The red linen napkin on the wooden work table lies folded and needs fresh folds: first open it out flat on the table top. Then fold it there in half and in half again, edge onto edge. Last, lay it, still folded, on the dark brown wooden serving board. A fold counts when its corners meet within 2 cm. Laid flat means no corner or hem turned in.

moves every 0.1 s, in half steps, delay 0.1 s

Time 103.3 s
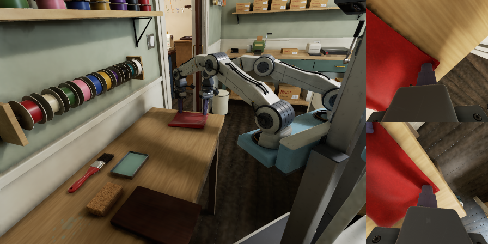C529 R530635517492600496587509549000e597553485 L489635527495600506451492587000e535552467

R530490518 L478490523
R519476510500500500530 L489476511500500500530
R499456496 L504456496
R480442486 L518444481
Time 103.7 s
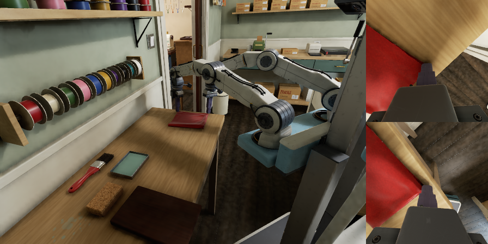C529 R535633520492600496587509549018e600549485 L486632531495600506451492587016e533557469

R474448483 L521450478
R483466489 L515466484
R491486494 L508484491
hold
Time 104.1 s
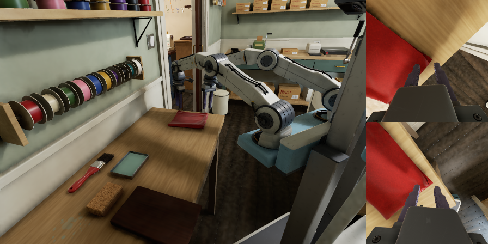C529 R531625518492600496587509549030e599550484 L489625528495600506451492587030e535549466

L501498499
hold
hold
R521484493501496496500 L503482489500502500500
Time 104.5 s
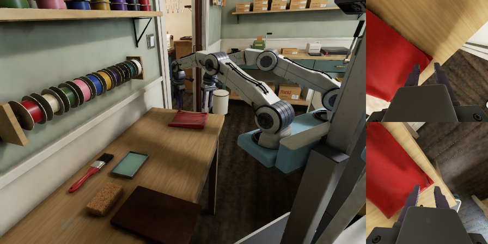C529 R531624517492600496587509549030e599550484 L489624527495600506451492587030e536548466

R544466484504494493500 L507466476500508500500
R567450473507492490500 L508470460499518499500
R582446468507490487500 L512492447496528499500
R594448463506488491500 L515512436496534499500
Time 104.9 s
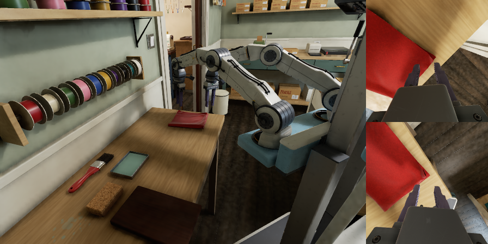C529 R539618514497600498585504552030e605537479 L490620523495600506457493590030e537540461

R603452457503486494500 L517516428496538499506
R607458453500486497500 L519512420496540499500
R608464452500486497500 L518506418496540499500
R600468455499488499500 L518502415496540499500
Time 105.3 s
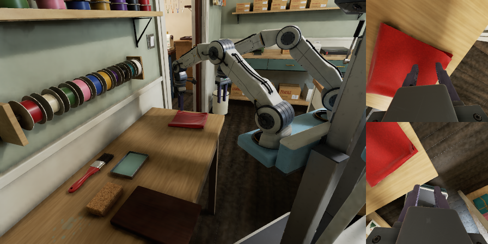C529 R556610507500600500581500559030e619520472 L493623510497600504479495598036e539531454

R584474462499490499500 L521500415496542499500
R553484477 L520504413496542499500
R525492488 L520504416494540497500
R507498496 L519508420494538497500
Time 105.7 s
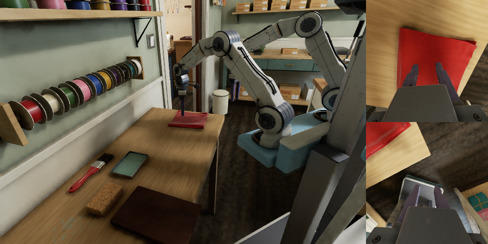C529 R569606501500600500578500563030e628513467 L496623496498600503502497600036e541524448

L516510429496534499500
L512510447499524499500
L508506466499512499500
hold
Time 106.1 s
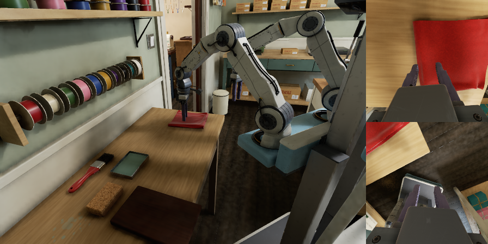C529 R570606500500600499577500563030e628513467 L499625483500600501523499597036e543519441

L501500493
hold
hold
hold
L500518500
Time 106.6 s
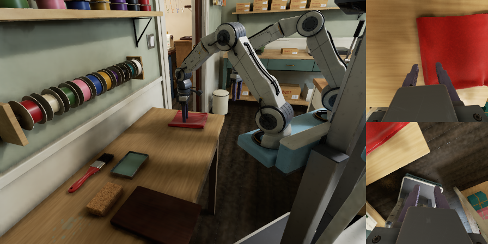C529 R570606500500600499577500563030e628513467 L499625481500600500524500597036e543519440

L500536497
L500548494
L500546494
L500540497
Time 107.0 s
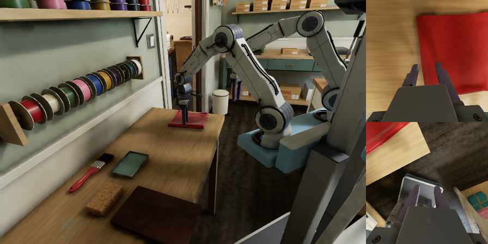C529 R570606500500600499577500563030e628513467 L499631481500600500524500597036e541521442

L500532500500500500496
L500518500
L500508503500500500492
hold
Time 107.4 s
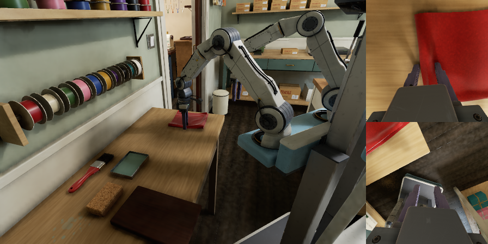C529 R570606500500600499577500563030e628513467 L499636481500600500524500597024e539523444

L500504503499500501490
L500504503
L501504501500500500493
L503504503
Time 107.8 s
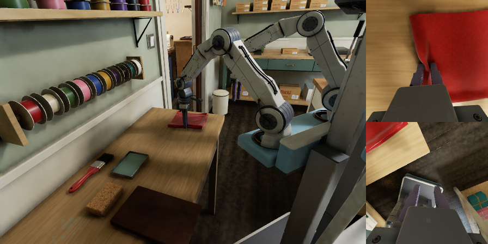C529 R570606500500600499577500563030e628513467 L499636481500600500524500597007e539523444

L501504501
hold
L501504501
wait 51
L500488494
L498470487
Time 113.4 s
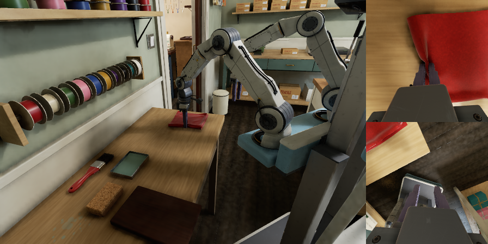C529 R570606500500600499577500563030e628513467 L499636482500600500524500597007e539523444

L495454476
L494450466
L491454461
L491462461
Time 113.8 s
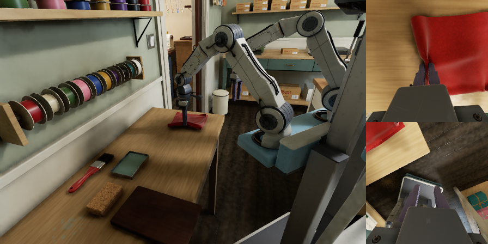C529 R570606500500600499577500563030e628513467 L498629478500600501524499597007e541520440

L494476475
L496488487
hold
hold
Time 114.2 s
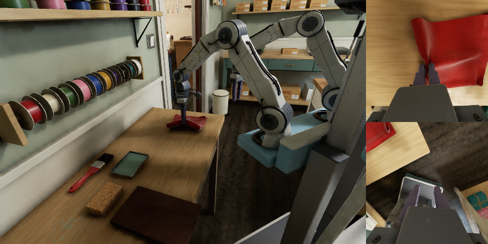C529 R570606500500600499577500563030e628513467 L497624473500600501524499597007e543517436

hold
L502498469499496501500
L503496436499492501500
L503494408500488500500
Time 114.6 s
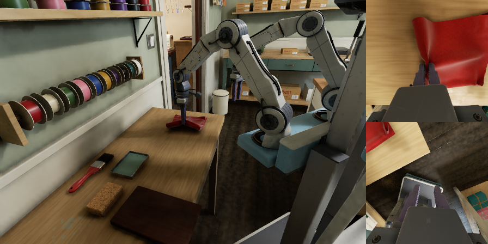C529 R570606500500600499577500563030e628513467 L497624470500600500523500597007e543517435

L503494397500486500500
L502494388500488500500
L501494384500490500500
L498496378
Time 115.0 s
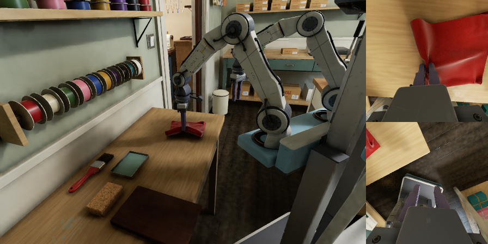C529 R570606500500600499577500563030e628513467 L497623452500600501515500599007e546512426

L497496374
L496498371
L495498373497502500500
L492498373
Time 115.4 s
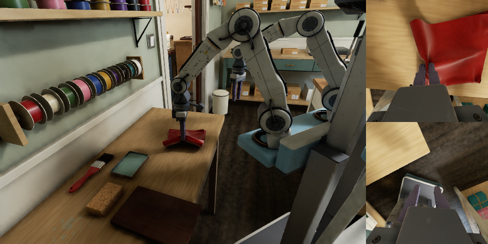C529 R570606500500600499577500563030e628513467 L496622429500600501513499599007e548509416

L488498371
L485498372499506499500
L482498372499510499500
L478498373497514500500
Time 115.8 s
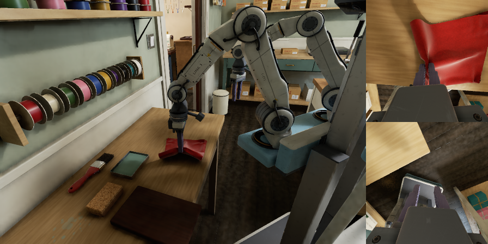C529 R570606500500600499577500563030e628513467 L494622407500600501516499599007e548508407

L472498373499514501500
L471498375499516501500
L468498375500516500500
L467500379497514500500
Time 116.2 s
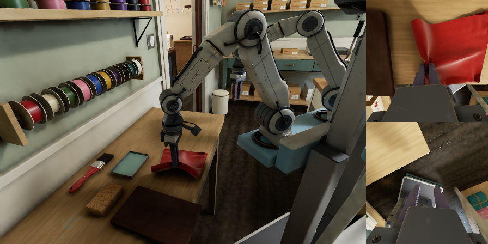C529 R570606500500600499577500563030e628513467 L488622382500600501526499597007e543511396

L466500383497510500500
L464502387497508500500
L463502389500508500500
L461504390500508500500
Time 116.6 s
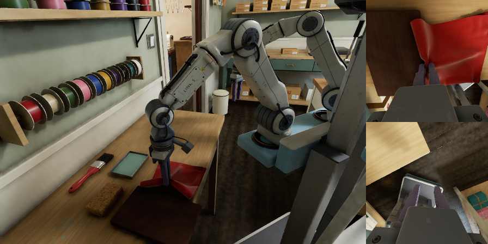C529 R570606500500600499577500563030e628513467 L481622361500600500532499595007e536517386

L463506392499508501500
L464512402499508501500
L467518410
L470522421
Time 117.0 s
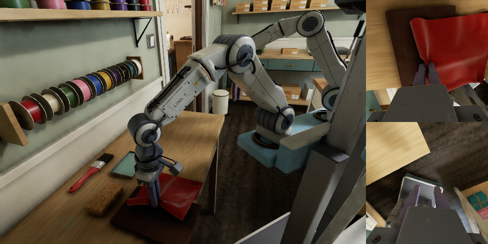C529 R570606500500600499577500563030e628513467 L475623345500600501536499593007e532523379

L472526428497502500500
L475526437
L479526447
L488516466
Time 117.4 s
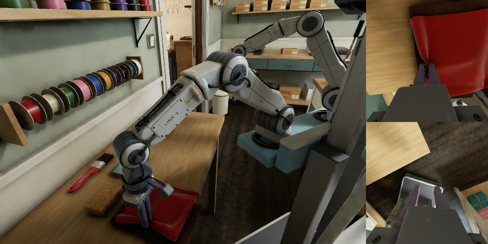C529 R570606500500600499577500563030e628513467 L470628333500600500537500593007e526533371

L496508485
hold
hold
hold
L496502490
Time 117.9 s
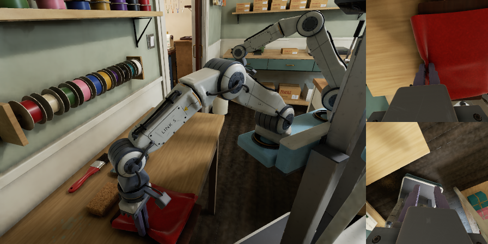C529 R570606500500600499577500563030e628513467 L469629330500600500537500593007e525537368

L493506479
L494506480
hold
hold
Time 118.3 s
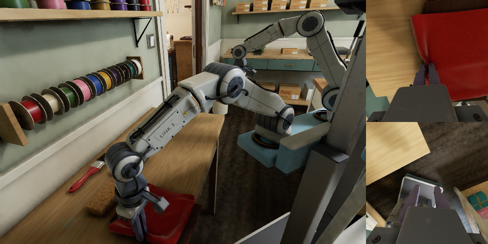C529 R570606500500600499577500563030e628513467 L468630327500600500537500593007e524539367

L500500500
hold
L500500500501500501521
hold
hold
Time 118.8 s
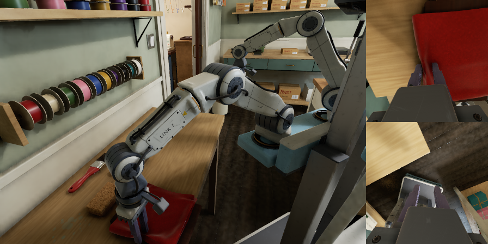C529 R570606500500600499577500563030e628513467 L468630327500600500537500593028e524539366

hold
L500496500500500500504
L501474501
L506448508500500500506
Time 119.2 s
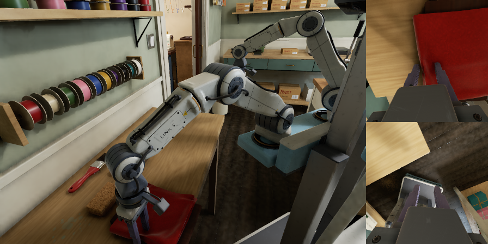C529 R570606500500600499577500563030e628513467 L468630327500600500537500593032e524539366

L522432527
L539430549500498500507
L559436571501496499500
L571442582501496499505
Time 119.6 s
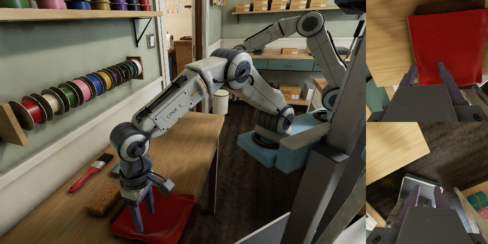C529 R570606500500600499577500563030e628513467 L473619332499600500537500593045e528531370

L574450585501494499500
L568456580
L550468560
L533480538
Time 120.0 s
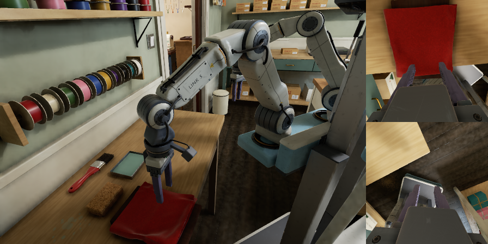C529 R570606500500600499577500563030e628513467 L486609348499600500534500594050e543514383

hold
hold
hold
hold
L483526489500498500496
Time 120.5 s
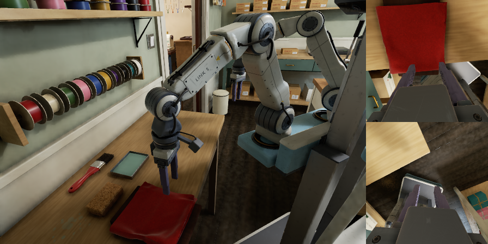C529 R570606500500600499577500563030e628513467 L488608350500600500534500594050e545513384

L467554476
L450582465
L444592460
L450586463
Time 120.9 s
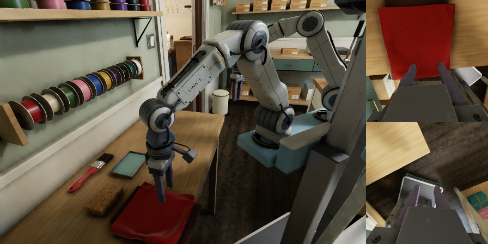C529 R570606500500600499577500563030e628513467 L482618346500600501533499594046e535521378

L461574471
L477558483
L489544492
L497528497
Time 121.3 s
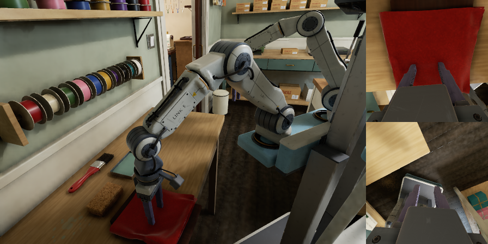C529 R570606500500600499577500563030e628513467 L476630341500600501533499594046e529528374

hold
hold
L501516501
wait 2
L500510497
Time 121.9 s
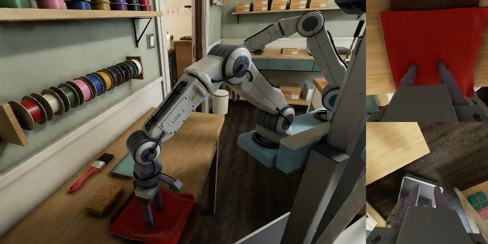C529 R570606500500600499577500563030e628513467 L475631341499600500533500594046e528529374

L497506492500502500500
L496504485
L494504480500504500500
L494504480
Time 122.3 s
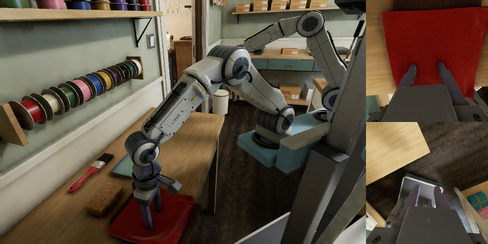C529 R570606500500600499577500563030e628513467 L474631339499600500534500594046e528530373

L494504483
L497498489500502500500
L501488496
L506462506
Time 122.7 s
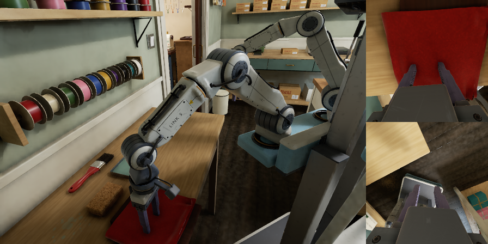C529 R570606500500600499577500563030e628513467 L473631337500600500535500594046e527531372

L516438518500500500514
L533428540500498500500
L552432564499498499513
L562438577499496499500
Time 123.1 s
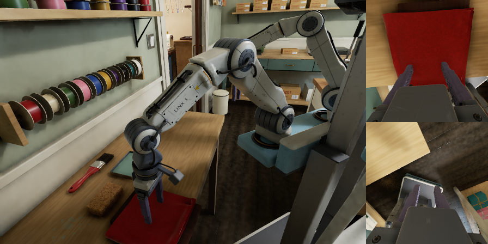C529 R570606500500600499577500563030e628513467 L477621341499600500535500594072e532526375

L562444574
L546460556
L530474535
hold
